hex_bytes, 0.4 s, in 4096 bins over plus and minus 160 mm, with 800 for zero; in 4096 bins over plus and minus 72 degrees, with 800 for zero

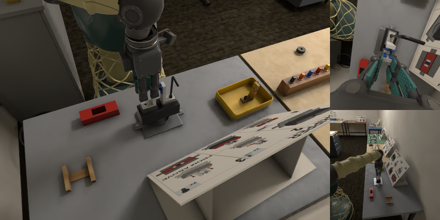R -46 445 382, 0 100 0, 39 0 -92, 19. Camera 601, 0 81 58, 100 0 0

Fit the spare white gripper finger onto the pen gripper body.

7F7806820800800800FF5
